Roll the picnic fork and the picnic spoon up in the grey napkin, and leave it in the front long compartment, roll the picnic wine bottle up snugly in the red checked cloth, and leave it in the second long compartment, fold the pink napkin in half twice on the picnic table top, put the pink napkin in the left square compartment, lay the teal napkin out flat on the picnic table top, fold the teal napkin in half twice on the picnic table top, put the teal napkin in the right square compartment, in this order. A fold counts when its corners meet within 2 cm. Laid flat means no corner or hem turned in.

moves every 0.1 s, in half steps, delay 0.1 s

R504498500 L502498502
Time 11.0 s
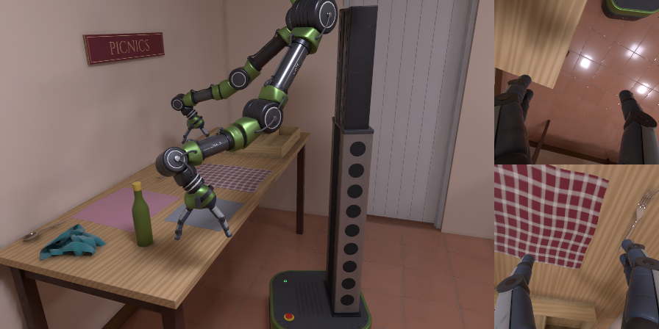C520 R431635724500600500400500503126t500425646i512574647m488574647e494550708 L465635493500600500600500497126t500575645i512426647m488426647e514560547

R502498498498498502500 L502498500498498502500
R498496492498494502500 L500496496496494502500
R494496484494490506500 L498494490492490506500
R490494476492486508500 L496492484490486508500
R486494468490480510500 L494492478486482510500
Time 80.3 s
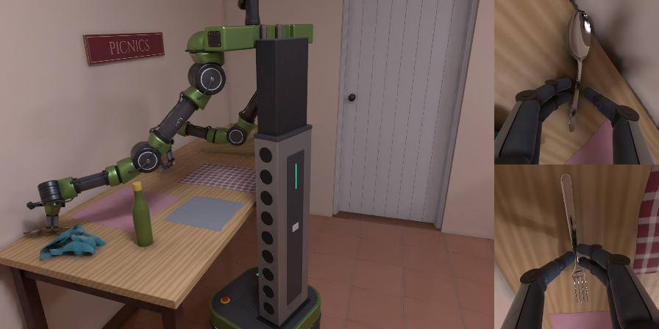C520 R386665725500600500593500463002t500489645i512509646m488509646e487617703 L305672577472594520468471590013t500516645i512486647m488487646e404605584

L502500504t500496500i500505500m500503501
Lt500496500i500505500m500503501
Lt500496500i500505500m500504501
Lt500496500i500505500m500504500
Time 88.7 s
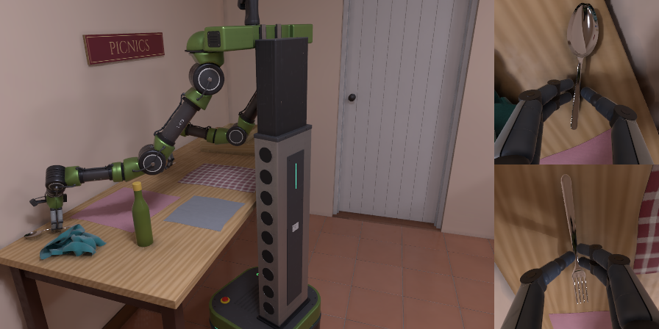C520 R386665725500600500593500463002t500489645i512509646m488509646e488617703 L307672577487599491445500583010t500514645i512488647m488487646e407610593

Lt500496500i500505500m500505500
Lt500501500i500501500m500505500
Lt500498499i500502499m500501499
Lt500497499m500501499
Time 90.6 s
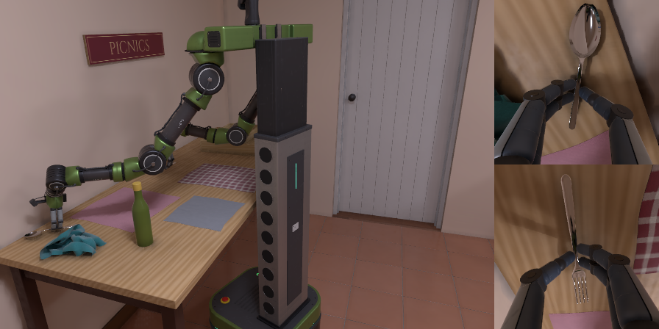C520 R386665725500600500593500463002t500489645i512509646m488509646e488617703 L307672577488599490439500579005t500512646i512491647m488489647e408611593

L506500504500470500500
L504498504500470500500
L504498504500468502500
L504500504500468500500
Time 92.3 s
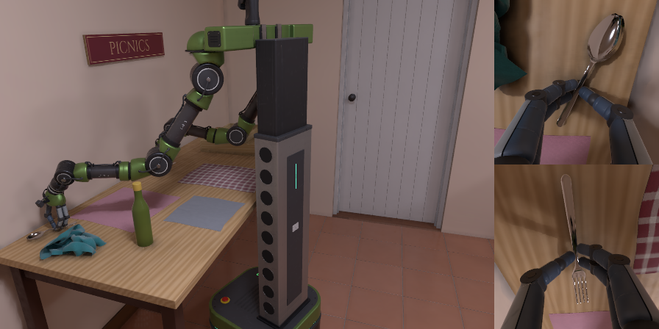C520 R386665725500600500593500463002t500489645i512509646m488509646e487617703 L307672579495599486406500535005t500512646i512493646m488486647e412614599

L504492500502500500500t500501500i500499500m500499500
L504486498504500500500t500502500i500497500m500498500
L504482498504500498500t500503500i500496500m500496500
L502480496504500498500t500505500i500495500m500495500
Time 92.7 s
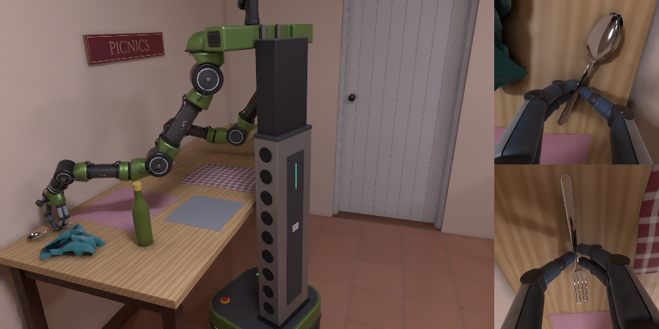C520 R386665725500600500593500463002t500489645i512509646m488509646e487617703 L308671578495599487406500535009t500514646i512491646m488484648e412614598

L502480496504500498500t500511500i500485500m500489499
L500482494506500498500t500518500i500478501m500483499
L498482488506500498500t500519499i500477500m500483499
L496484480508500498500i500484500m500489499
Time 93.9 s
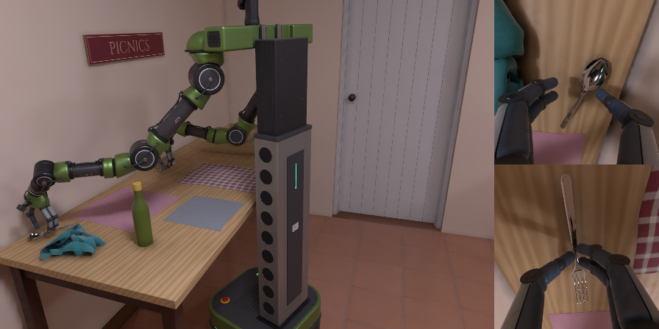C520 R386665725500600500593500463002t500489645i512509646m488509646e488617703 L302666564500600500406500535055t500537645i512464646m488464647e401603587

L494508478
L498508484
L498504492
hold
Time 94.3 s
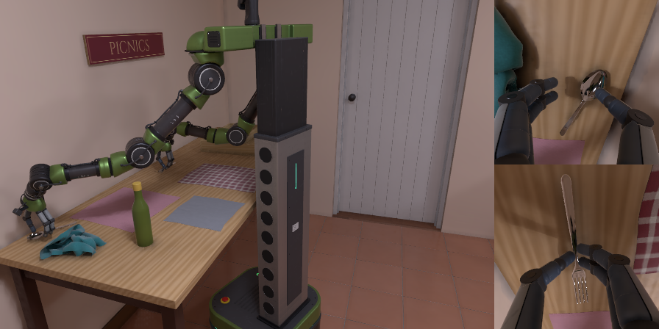C520 R386665725500600500593500463002t500489645i512509646m488509646e488617703 L301667561500600500406500535055t500537645i512464646m488464647e398600585

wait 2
L504496500
R502496500
Re494510500 L504496500e498510500
Re494520500 Le498522500
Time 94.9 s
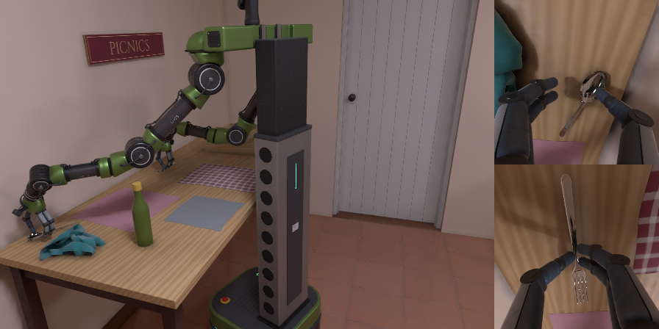C520 R386665725500600500593500463002t500489645i512509646m488509646e487618703 L301668561500600500406500535055t500537645i512464646m488464647e398600585

Re492530502 Le498534500
Re490536502 Le498540500
Re490540502 Le498544500
Re488542502 Le496546500
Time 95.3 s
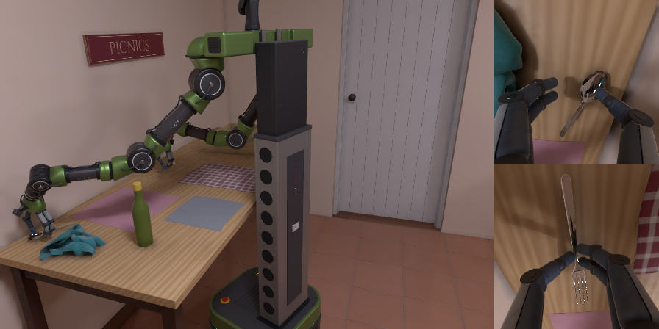C520 R386665725500600500593500463002t500489645i512509646m488509646e487624703 L301668561500600500406500535055t500537645i512464646m488464647e399607585

Re488542502 Le496544498
Re486538502 Le494540498
Re488534502 Le494534498
R502498500e488526502 Le494528498
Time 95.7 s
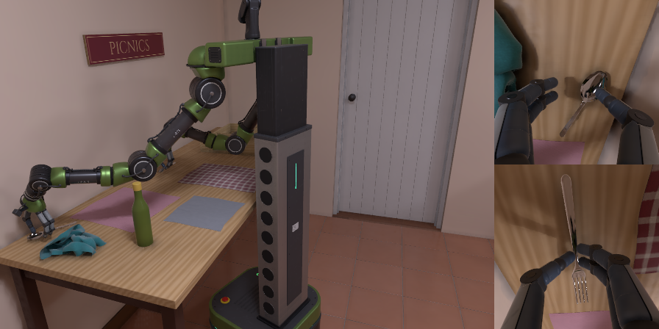C520 R386665725500600500593500463002t500489645i512509646m488509646e485630703 L301668561500600500406500535055t500537645i512464646m488464647e399615585

R504500500e492520502 L502498500
hold
hold
hold
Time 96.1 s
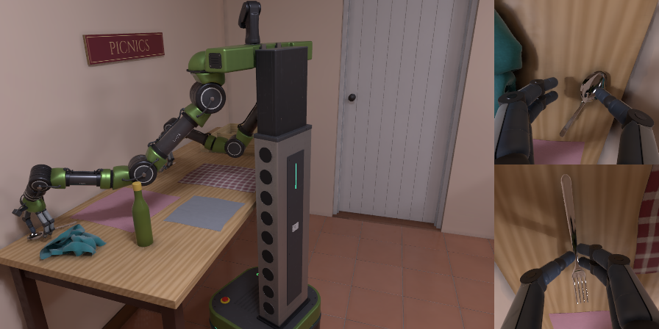C520 R386665725500600500593500463002t500489645i512509646m488509646e485633703 L301668561500600500406500535055t500537645i512464646m488464647e399618585

hold
L498498502500504500500
L494496504500510500500
L486496508500518500500
L482498510500526500500
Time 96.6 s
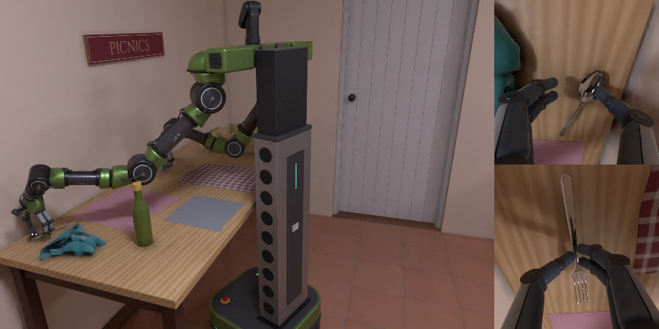C520 R386665725500600500593500463002t500489645i512509646m488509646e485633703 L300668562500600500408500540055t500537645i512464646m488464647e397616585

L480498512500530500500
L482498512502530500500
L486496510502530500500
L490496506502530500500
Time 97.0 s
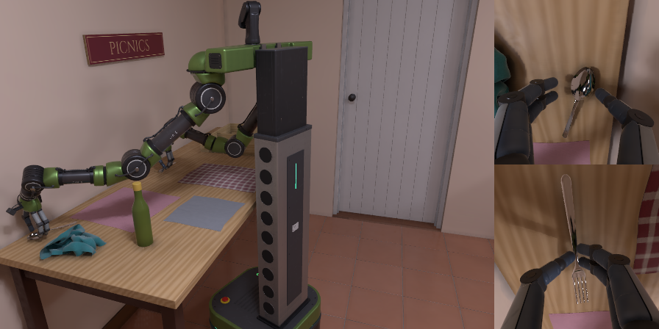C520 R386665725500600500593500463002t500489645i512509646m488509646e485633703 L296668563500600500416500555055t500537645i512464646m488464647e392610584

L494498504500524500500
L498500502500518500500
L500504500
L502510500
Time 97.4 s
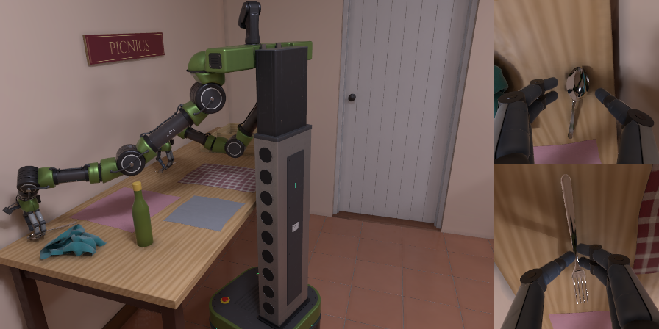C520 R386665724500600500593500463002t500489645i512509646m488509646e485633703 L295668564501600500423500564055t500537645i512464646m488464647e389606582

L504514498
L504516500
L504514500
L502510500
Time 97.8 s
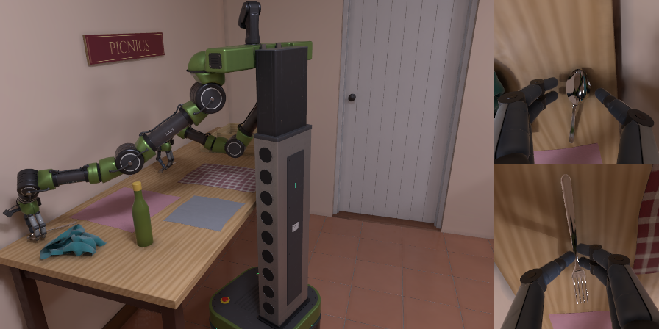C520 R386665725500600500593500463002t500489645i512509646m488509646e485633703 L295671564501600500424500565055t500537645i512464646m488464647e389605582

L502504500
hold
hold
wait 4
L506496502
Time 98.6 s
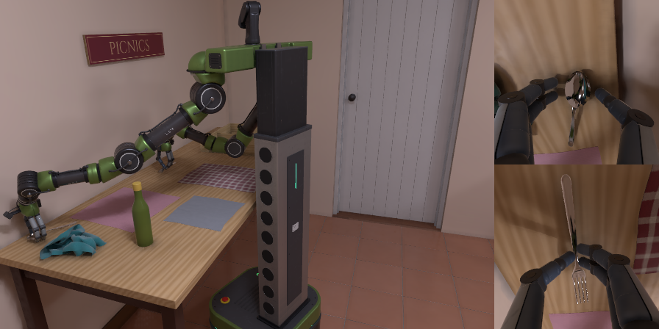C520 R386665725500600500593500463002t500489645i512509646m488509646e485633703 L295672564501600500424500565055t500537645i512464646m488464647e389604582

hold
hold
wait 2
Lt500495500i500505500m500505500
L502496502500500502500
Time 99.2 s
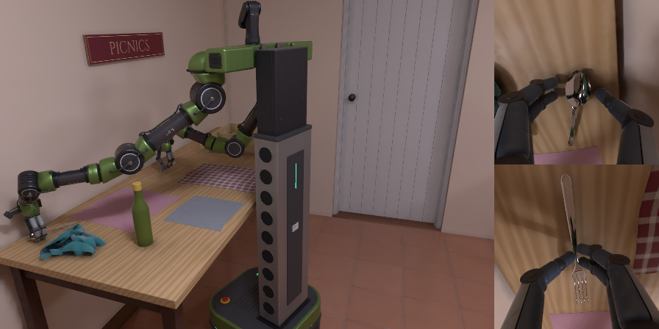C520 R386665725500600500593500463002t500489645i512509646m488509646e485633703 L295672564501600500424500565054t500536645i512465646m488465647e389605582

L500498502t500495500i500505500m500505500
Lt500495500i500505500m500506500
Lt500495500i500505500m500506500
L502496502t500495500i500505500m500506500
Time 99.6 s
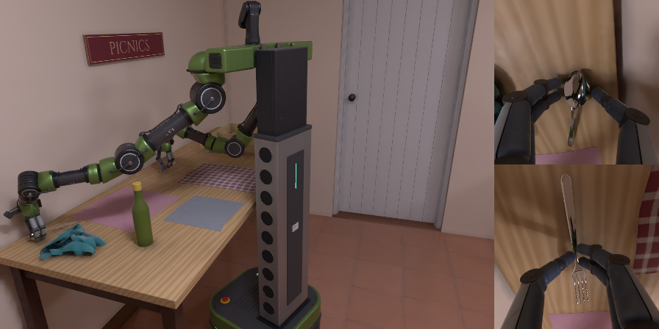C520 R386665725500600500593500463002t500489645i512509646m488509646e485633703 L294672564500600500424500565041t500530645i512471647m488472647e389605582

Lt500495500i500505500m500506500
Lt500495500i500505500m500506500
Lt500495500i500505500m500502500
Lt500501500i500505500m500500499
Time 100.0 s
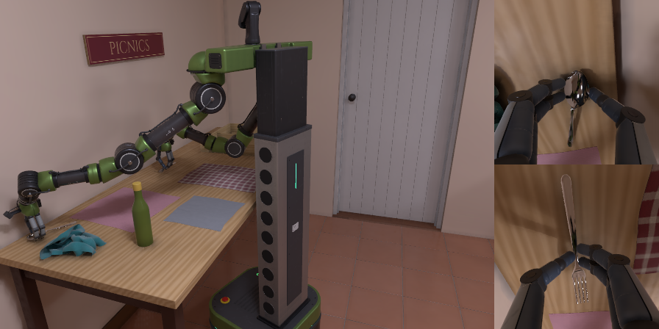C520 R386665725500600500593500463002t500489645i512509646m488509646e485633703 L294672564500600500424500565030t500524645i512477647m488477647e389604582

Li500505500
Li500505500
Lt500496500i500501500m500503500
Lt500493498i500501499m500505499
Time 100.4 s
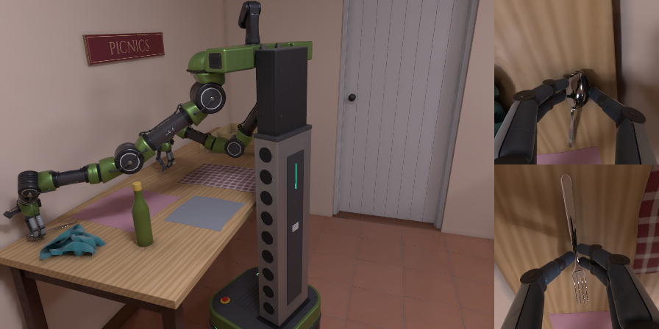C520 R386665724500600500593500463002t500489645i512509646m488509646e485633703 L294672564500600500424500565030t500526646i512481647m488477646e389604582

Lt500493499
Li500501499
Lm500502500
L504492502
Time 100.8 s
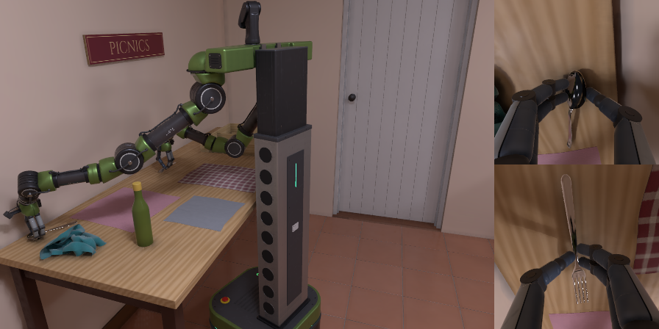C520 R386665725500600500593500463002t500489645i512509646m488509646e485633703 L294672564500600500424500565022t500520645i512481646m488480646e389604582

L502490500
L502490500t500498500i500502500m500502500
L504490500i500502500
Lt500499501i500501501m500501501
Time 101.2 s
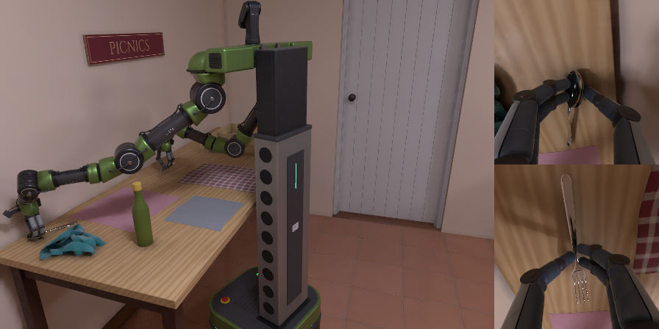C520 R386665725500600500593500463002t500489645i512509646m488509646e485633703 L294671564500600500424500565019t500518645i512483646m488482646e389604582

L504496500t500497501i500503501m500503501
Lt500497501i500503501m500503501
Lt500495500i500504500m500505500
Lt500495500i500505500m500505500
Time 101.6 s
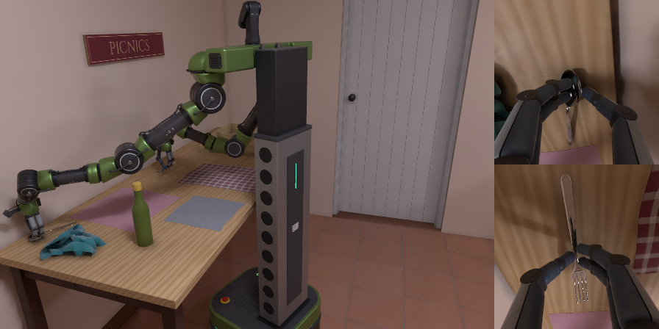C520 R386665725500600500593500463002t500489645i512509646m488509646e485633703 L294671564500600500424500565013t500515646i512485647m488485647e389604582

L504498502t500494500i500505500m500505500
Lt500499500i500505500m500505500
Li500506500m500506500
Li500507499m500506499
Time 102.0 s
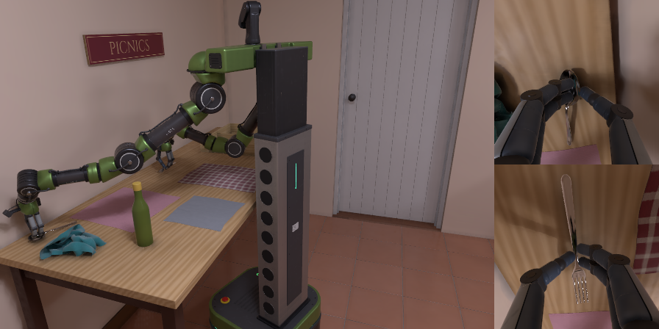C520 R386665725500600500593500463002t500489645i512509646m488509646e485633703 L294671564500600500424500565008t500514646i512489647m488489647e389604582

Li500507499m500507499
Lt500495498i500503498m500503498
Lt500491497i500504498m500505498
Lt500487495i500507497m500507497
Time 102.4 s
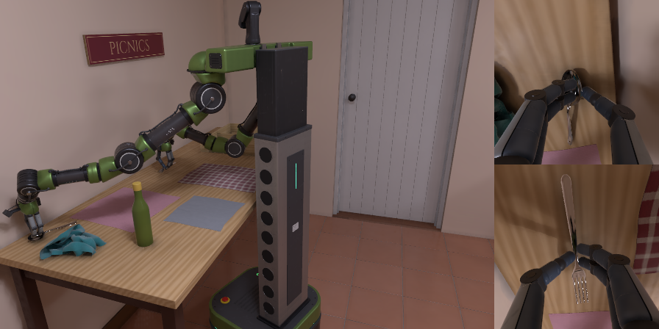C520 R386665725500600500593500463002t500489645i512509646m488509646e485633703 L294671564500600500424500565006t500514646i512491647m488492647e389604582

Lt500487494i500508496m500508496
Lt500492497i500505498m500505498
Lt500495498i500504498m500504498
hold
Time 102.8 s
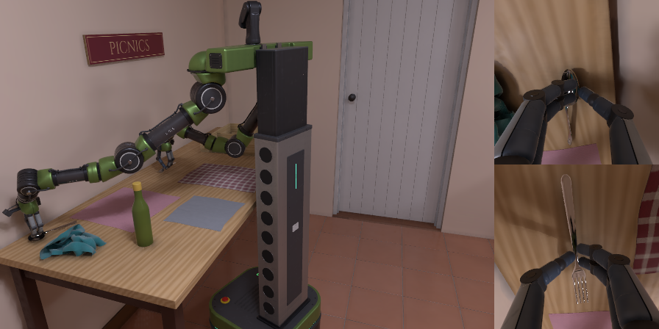C520 R386665725500600500593500463002t500489645i512509646m488509646e485633703 L294670564500600500424500565002t500511645i512492646m488492646e388604582

hold
L504502502
hold
L504498502
hold
L506496500
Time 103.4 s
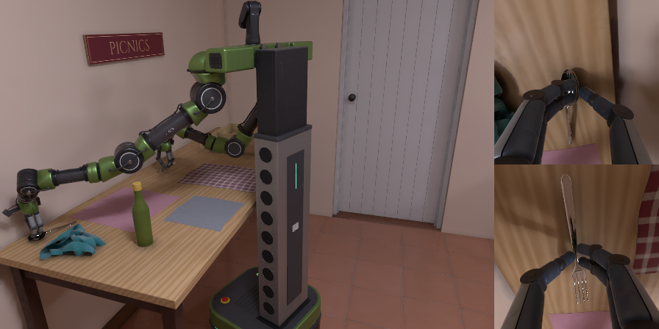C520 R386665725500600500593500463002t500489645i512509646m488509646e485633703 L294670564500600500424500565002t500511645i512492646m488492646e388604582

L506494500
L504492500
L504492502
Lt500494498i500504499m500504499
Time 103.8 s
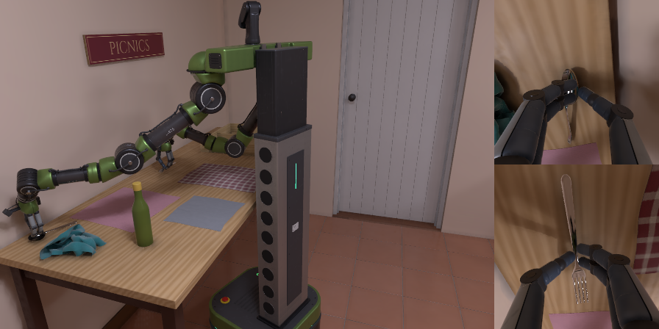C520 R386665725500600500593500463002t500489645i512509646m488509646e485633703 L294670564500600500424500565001t500510645i512492646m488493646e389605582

Li500505499m500505499
Lt500493497i500506498m500506498
Lt500493497m500507497
Lt500491496i500507497m500507497
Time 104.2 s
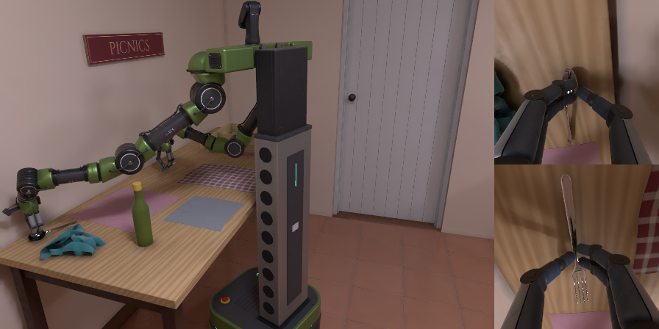C520 R386665725500600500593500463002t500489645i512509646m488509646e485633703 L294669564500600500424500565000t500510645i512493646m488493646e389605582

Lm500508497
hold
hold
L504494500
L504492502
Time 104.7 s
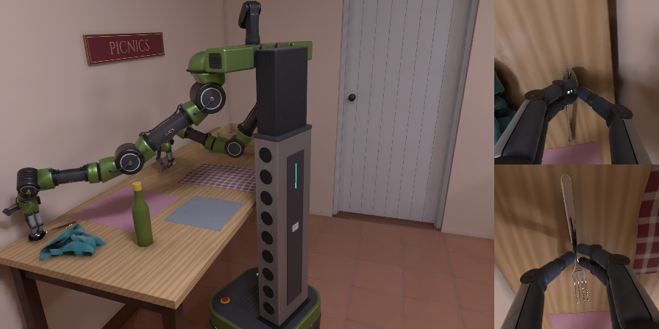C520 R386665725500600500593500463002t500489645i512509646m488509646e485633703 L294669564500600500424500565000t500510644i512493646m488493646e389605582

L504490502
L504488502
L504486502
L506484502
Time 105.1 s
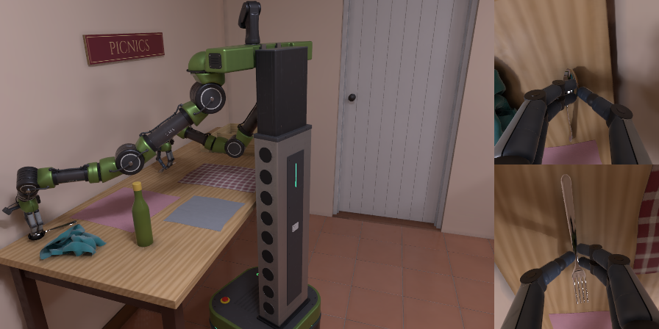C520 R386665725500600500593500463002t500489645i512509646m488509646e485633703 L294668564500600500424500565000t500510644i512493646m488493646e389605582

L506484502
L508484502
L510486504
L514486508
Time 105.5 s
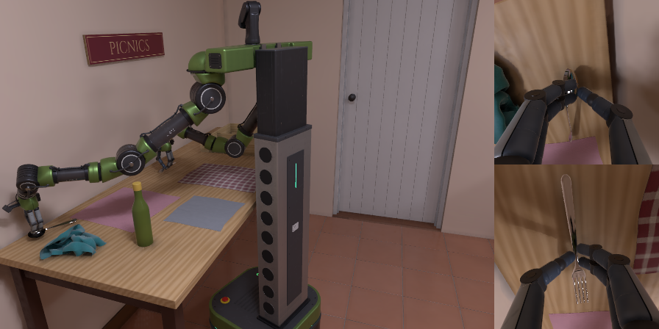C520 R386665725500600500593500463002t500489645i512509646m488509646e485633703 L295666565500600500424500565000t500510644i512493646m488493646e390607583

L520484514
L524484520
L530484524
L534486530
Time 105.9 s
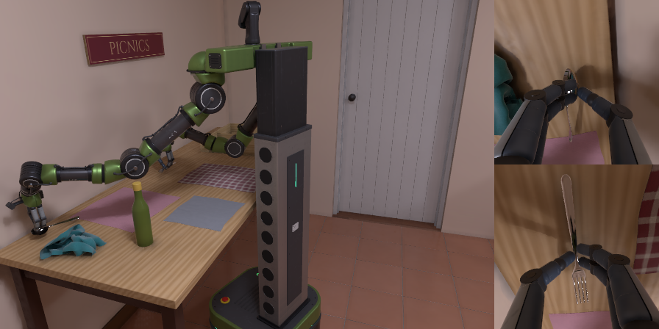C520 R386665725500600500593500463002t500489645i512509646m488509646e485633703 L298664567500600500424500565000t500510644i512493646m488493646e394612585

L534488532
L534492536
L534492536
L536494538
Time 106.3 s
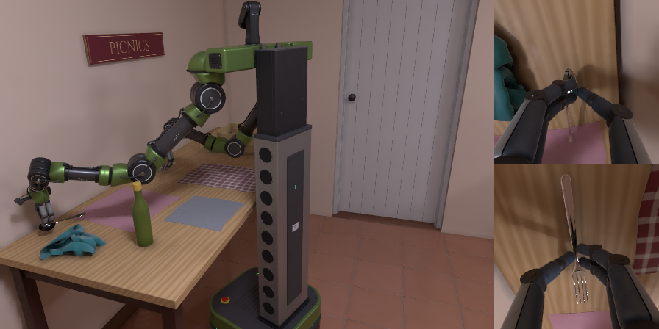C520 R386665725500600500593500463002t500489645i512509646m488509646e485633703 L303662573500600500424499565000t500510644i512493646m488493646e399619588

L538492542
L541494546
L545494549
L545494553t500492497i500508497m500508496
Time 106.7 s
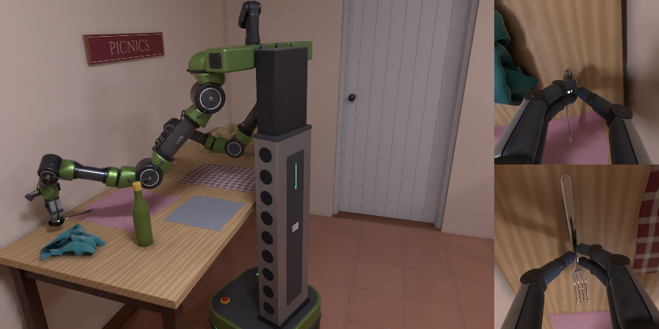C520 R386665725500600500593500463002t500489645i512509646m488509646e485633703 L310662580500600500424500565000t500510644i512493646m488493646e404625592

L549496557
L549496559
L549496557
L545496551
